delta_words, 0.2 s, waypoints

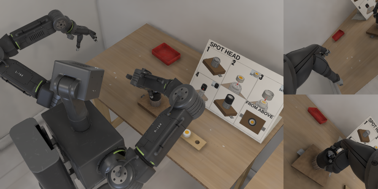R 13 1052 911, 1 100 0, 70 -1 72, 47, tips 6 12 104, 21 72 108, 5 72 105, -9 36 47, -18 35 43. L -301 910 1098, 0 100 0, -79 0 -62, 81, tips 13 10 103, 18 -89 104, 3 -90 105, -11 -90 102, -24 -88 86. Base. Camera 1156, -3 76 65, 100 5 0

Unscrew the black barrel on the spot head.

R right 2 up 1 near 1 tipaway 0 close 15t507545481i498483499m499470490r500499500l500500500 L right 1 B500500500
